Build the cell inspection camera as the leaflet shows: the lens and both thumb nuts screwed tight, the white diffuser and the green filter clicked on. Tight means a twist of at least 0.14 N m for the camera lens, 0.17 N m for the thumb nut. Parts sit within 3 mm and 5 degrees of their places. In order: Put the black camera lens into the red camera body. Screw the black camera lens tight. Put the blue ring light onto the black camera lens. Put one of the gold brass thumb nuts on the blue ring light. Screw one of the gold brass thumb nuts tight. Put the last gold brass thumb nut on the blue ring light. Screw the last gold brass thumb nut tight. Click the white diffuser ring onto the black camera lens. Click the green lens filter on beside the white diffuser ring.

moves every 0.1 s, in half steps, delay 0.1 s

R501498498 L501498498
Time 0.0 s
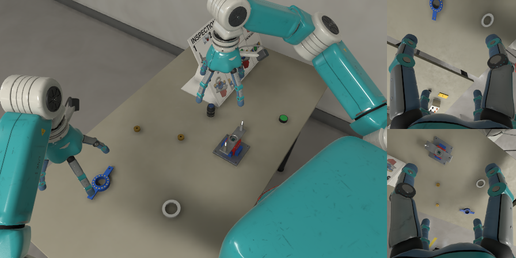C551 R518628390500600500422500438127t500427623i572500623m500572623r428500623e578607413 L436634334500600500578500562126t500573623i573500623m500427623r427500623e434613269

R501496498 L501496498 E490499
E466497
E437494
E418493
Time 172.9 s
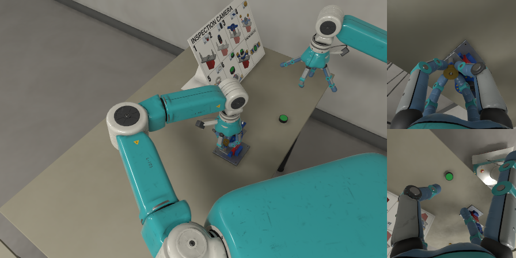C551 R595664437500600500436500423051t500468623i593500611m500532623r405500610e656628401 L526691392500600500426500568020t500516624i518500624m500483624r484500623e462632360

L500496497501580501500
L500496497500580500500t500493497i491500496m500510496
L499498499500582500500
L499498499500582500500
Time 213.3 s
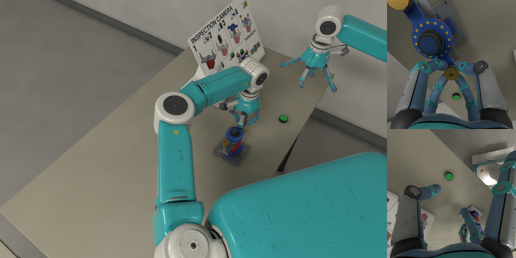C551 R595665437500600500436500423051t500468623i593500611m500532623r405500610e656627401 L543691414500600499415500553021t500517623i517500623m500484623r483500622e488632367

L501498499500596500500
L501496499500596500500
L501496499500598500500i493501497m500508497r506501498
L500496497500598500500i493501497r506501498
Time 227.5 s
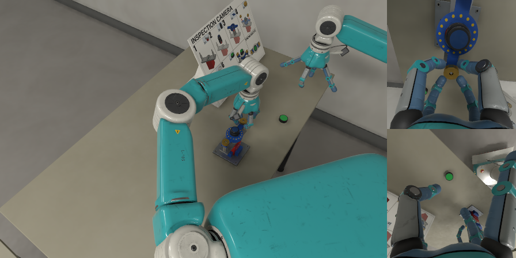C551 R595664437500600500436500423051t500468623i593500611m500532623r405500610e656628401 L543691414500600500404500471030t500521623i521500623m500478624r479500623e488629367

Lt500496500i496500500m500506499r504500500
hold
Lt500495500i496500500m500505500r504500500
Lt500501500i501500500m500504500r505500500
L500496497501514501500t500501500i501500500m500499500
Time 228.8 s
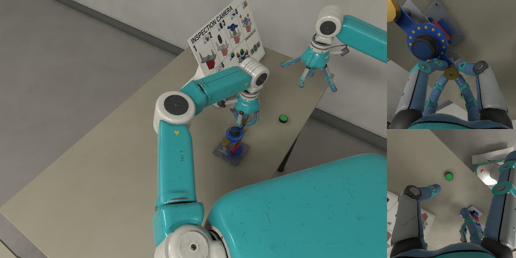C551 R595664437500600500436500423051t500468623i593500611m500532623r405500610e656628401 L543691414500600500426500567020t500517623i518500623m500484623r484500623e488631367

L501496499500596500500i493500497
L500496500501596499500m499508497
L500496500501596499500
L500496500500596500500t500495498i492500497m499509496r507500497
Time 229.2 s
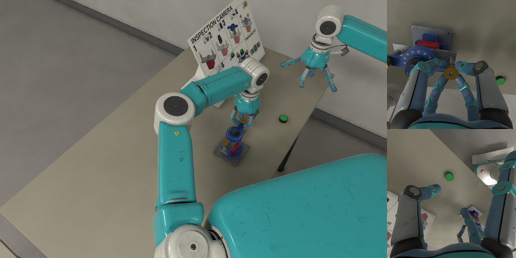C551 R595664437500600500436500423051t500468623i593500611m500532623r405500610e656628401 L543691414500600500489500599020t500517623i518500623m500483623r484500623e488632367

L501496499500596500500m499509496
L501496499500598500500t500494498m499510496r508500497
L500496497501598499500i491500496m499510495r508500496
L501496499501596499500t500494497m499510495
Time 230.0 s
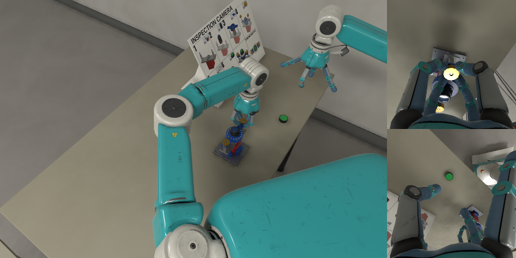C551 R595665437500600500436500423051t500468623i593500611m500532623r405500610e656628401 L543691414500600499597500525020t500517623i517500623m500484623r484500623e488634367

L501496499500598500500i492499497m499510496r508499497
L501496499501596499500i492499497m499510496r509499497
L501496499501596499500i492499497m498510496r509499497
L501496499500596500500i492499496m498511495r509499496
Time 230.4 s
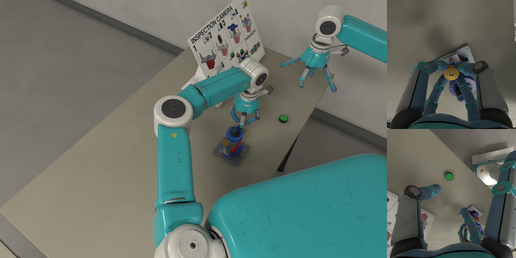C551 R595664437500600500436500423051t500468623i593500611m500532623r405500610e656628401 L543691414500600500589500455020t500517623i517500623m500484623r484500623e487635367

L501496499500598500500i492499496m498510495r509499496
L501496499500598500500i492499497m498510495r509499496
L501496499500596500500i492499497m498510495r508499496
L503496497500582500500i492499497m498510496r509499496
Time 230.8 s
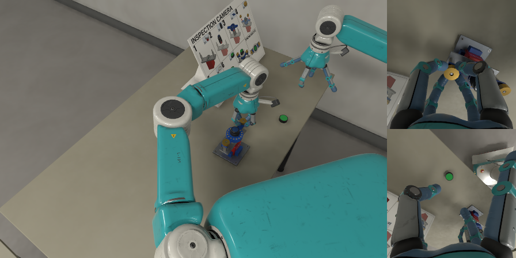C551 R595664437500600500436500423051t500468623i593500611m500532623r405500610e656628401 L543691414500600500537500407020t500517623i517500623m500484623r484500623e487635367

L503496497500564500500i492499497m498510496r509499496
L500496497500538500500i492499497m498510496r509499496
Li492499497m498510495r509499496
Li492499496m498510495r509499496
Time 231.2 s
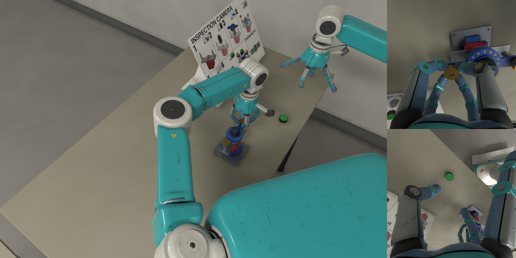C551 R595665437500600500436500423051t500468623i593500611m500532623r405500610e656628401 L543691414500600500499500400020t500517623i517500623m500484623r484500623e487636367

L501496499500500500500i492499496m498510495r509499496
Li492499496m498510495r509499495
Lt500495498i493499497m498509496r508499496
Lt500498499i497500498m499504498r504500498
Lt500501500i501500500m500499500r500500501
Lt500502500i502500500m500498500r498500500
Lt500503500i503500500m500497500r497500500
Li503500500
Li502500500m500498500r498500500
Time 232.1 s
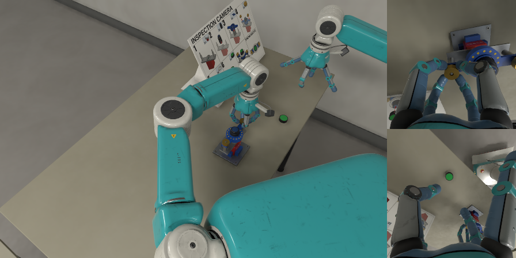C551 R595664437500600500436500423051t500468623i593500611m500532623r405500610e656628401 L543691414500600500499500400025t500520623i519500623m500481623r481500623e488635367

Lm500497500r498500500
Li501500500m500498500r498500500
L500492497500484500500
L500486497500462500500t500501500
L501488499500432500500
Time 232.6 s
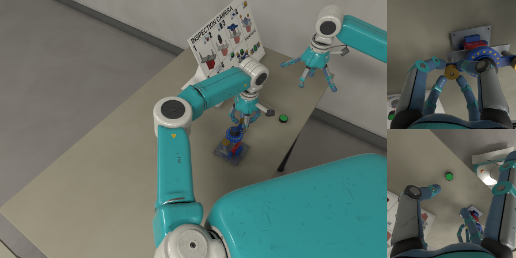C551 R595665437500600500436500423051t500468623i593500611m500532623r405500610e656628401 L543690414500600500507500400029t500521623i521500623m500479623r479500623e487635367

L501494499500406500500
L500498497500392500500
L500496497500386500500
L501496499500386500500
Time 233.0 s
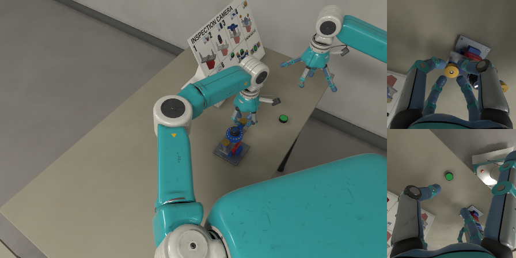C551 R595665437500600500436500423051t500468623i593500611m500532623r405500610e656628401 L543689414500600500570500428030t500522623i522500623m500479623r478500623e487634367

L501496499500386500500
L501498499499386501500
L500496497499388501500
L501496496501388501500
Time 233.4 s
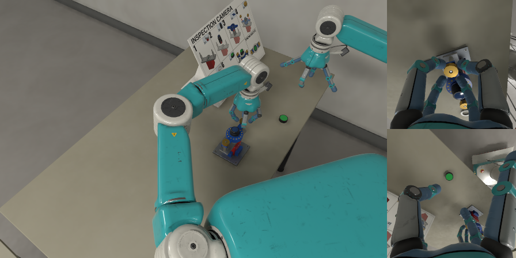C551 R595664437500600500436500423051t500468623i593500611m500532623r405500610e656628401 L543689414500600499600500505030t500522623i522500623m500479623r478500623e488633367

L501496499501386501500
L501498499500386500500
L501498499500386500500
L499496499500386500500
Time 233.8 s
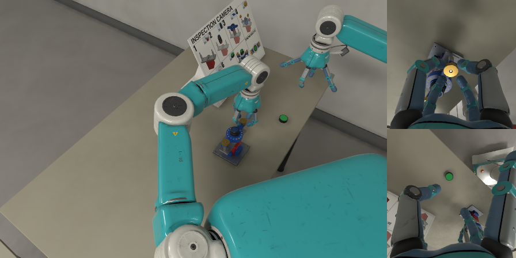C551 R595664437500600500436500423051t500468623i593500611m500532623r405500610e656628401 L543689414500600500563500577030t500522623i522500623m500479623r478500623e488631367

L499496499500386500500
L500496497500388500500
L501496499500388500500
L501496499500386500500
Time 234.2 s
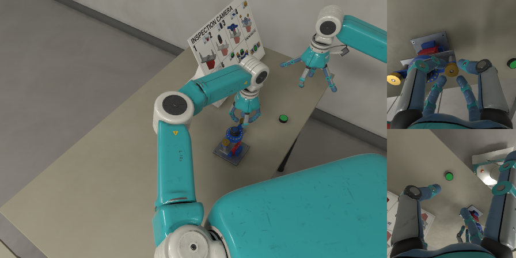C551 R595664437500600500436500423051t500468623i593500611m500532623r405500610e656628401 L543689414500600500485500599030t500522623i522500623m500479623r478500623e488630367

L501498499500386500500
L501498499499386501500
L501496499499386501500
L501496499500386500500
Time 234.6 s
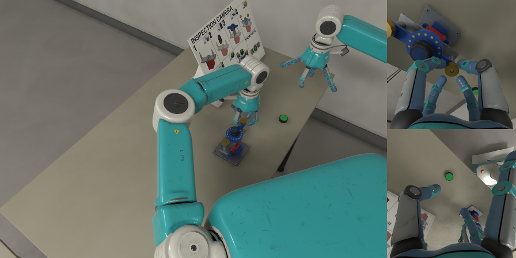C551 R595664437500600500436500423051t500468623i593500611m500532623r405500610e656628401 L543689414500600499416500554030t500522623i522500623m500479623r478500623e489628367

L501498499500388500500
L500504497500404500500
L500510497500428500500
L500508497500458500500
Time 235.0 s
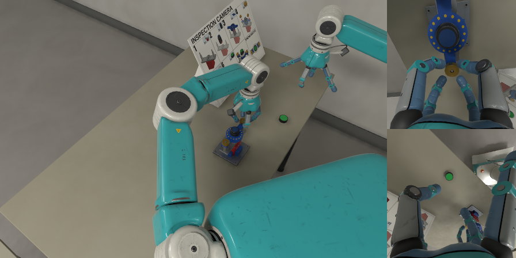C551 R595664437500600500436500423051t500468623i593500611m500532623r405500610e656628401 L543690414500600500402500482030t500522623i522500623m500479623r478500623e489627367

hold
hold
L500498500t500498500i499500500m500502500r502500500
Lt500495500i496500500m500505500r505500500
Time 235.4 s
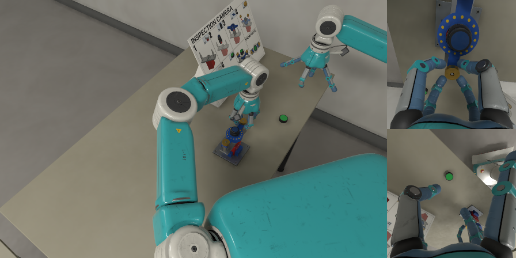C551 R595664437500600500436500423051t500468623i593500611m500532623r405500610e656628401 L543691414500600500405500470030t500522623i522500623m500479623r478500623e489627367

Lr505500500
L499498499500502500500t500495500i495500500m500505500r505500500
L499498499500516500500t500501500i495500500m500505500r506500500
L500498497500536500500t500498499i498500499m500503499r503500499
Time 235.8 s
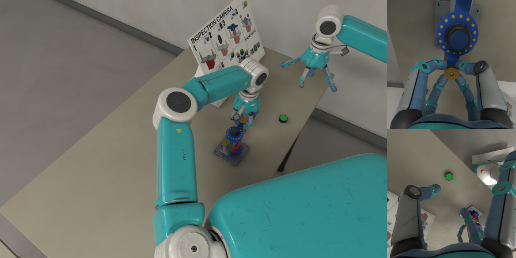C551 R595664437500600500436500423051t500468623i593500611m500532623r405500610e656628401 L543691414501600500404500472022t500518624i518500623m500482624r482500624e489627367

L500498497501558501500t500494497i493500496m500508496r508500496
L500498497501576501500t500492496i491500495m500510494r510500494
L500498497500584500500t500493497m500510495
L500496500500584500500i491500496r509500496
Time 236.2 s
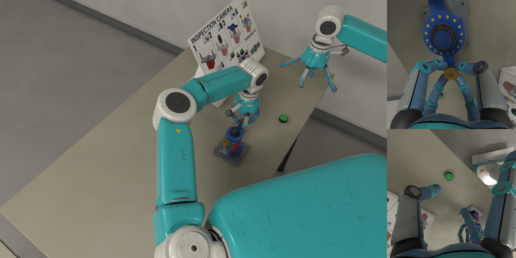C551 R595665437500600500436500423051t500468623i593500611m500532623r405500610e656628401 L543691414500600500402500518020t500517623i518500623m500483623r484500623e488629367

L500496500500584500500r508500496
L501496499500584500500
L501496499500586500500
L500496497500586500500
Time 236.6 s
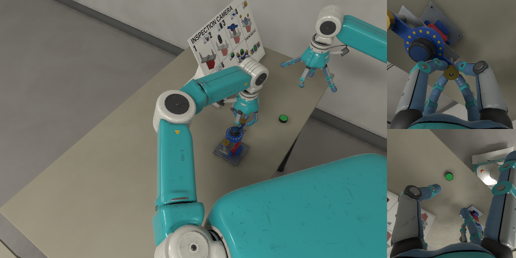C551 R595665437500600500436500423051t500468623i593500611m500532623r405500610e656628401 L543691414500600499431500572020t500517623i518500623m500483623r484500623e488630367

L500496497501584499500
L501496499501584499500
L501496499500584500500
L501496499500584500500
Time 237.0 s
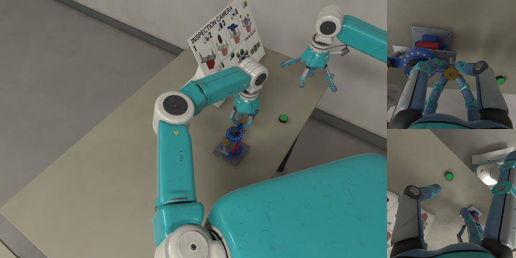C551 R595664437500600500436500423051t500468623i593500611m500532623r405500610e656628401 L543691414500600500487500599020t500517623i518500623m500483623r484500623e488631367

L501496499500584500500
L501496499500586500500
L501496499500586500500
L501496499501584499500
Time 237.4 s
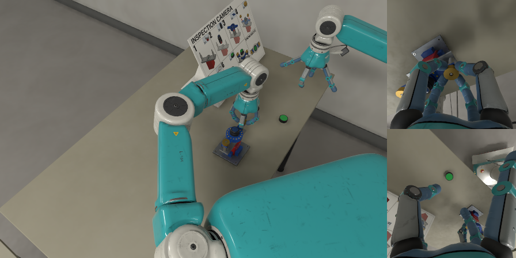C551 R595664437500600500436500423051t500468623i593500611m500532623r405500610e656628401 L543691414500600499548501588020t500517623i518500623m500483623r484500623e488632367

L501494499501584499500
L501494499500584500500
L501496499500584500500
L501494499500584500500
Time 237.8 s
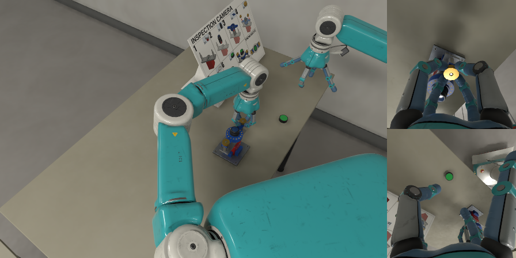C551 R595664437500600500436500423051t500468623i593500611m500532623r405500610e656628401 L543691414500600499590500543020t500517623i518500623m500483623r484500623e488633367

L501494499501586499500
L501496499501586499500
L501496499500584500500
L501494499500584500500
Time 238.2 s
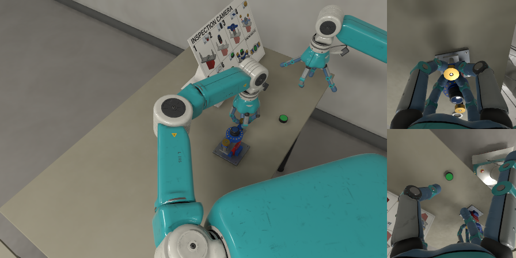C551 R595664437500600500436500423051t500468623i593500611m500532623r405500610e656628401 L543691414500600500598500481020t500517623i517500623m500483623r483500623e488634367

L501496499500584500500
L501496499500586500500
L501496499500586500500
L501496499500584500500
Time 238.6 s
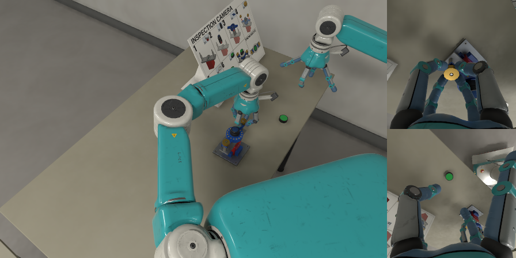C551 R595664437500600500436500423051t500468623i593500611m500532623r405500610e656628401 L543691414500600500568500427020t500517623i517500622m500483623r483500623e488635367

L501494499500584500500
L503496497500582500500
L503496497500566500500
L501494499500548500500
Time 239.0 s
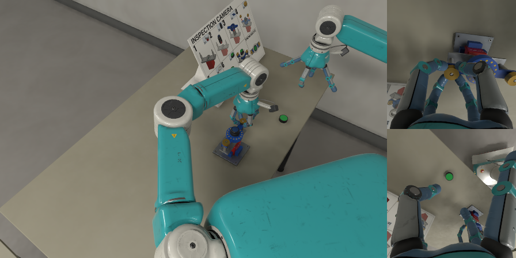C551 R595664437500600500436500423051t500468623i593500611m500532623r405500610e656628401 L543691414500600500515500401020t500517623i517500622m500483623r483500623e488635367

L501496499500526500500
hold
hold
Lt500496498i494500497m501508496r507500497
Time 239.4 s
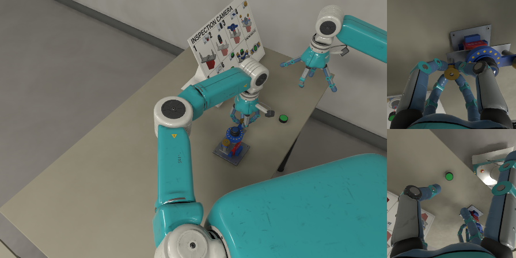C551 R595665437500600500436500423051t500468623i593500611m500532623r405500610e656628401 L543691414500600500499500400022t500518623i518500623m500483623r483500623e488635367

Lt500499499i498500499m500503499r502500499
Lt500501500i501500500m500499500r499500500
Lt500502500i502500500m500498500r498500500
Lt500503500i503500500m500497500r497500500
hold
Li501500500m500498500
L499496499m500498500r499500500
L499496499500498500500i501500500r499500500
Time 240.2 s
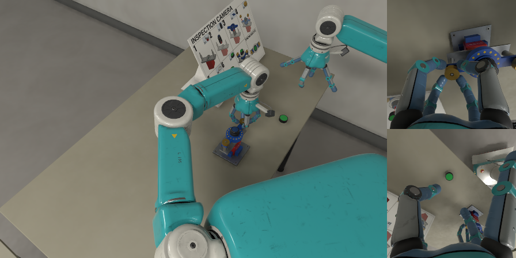C551 R595664437500600500436500423051t500468623i593500611m500532623r405500610e656628401 L543691414500600500499500400028t500521623i520500623m500480623r480500623e488635367

L499490499500478500500
L500484497500454500500
L500486497500424500500
L500494497500400500500
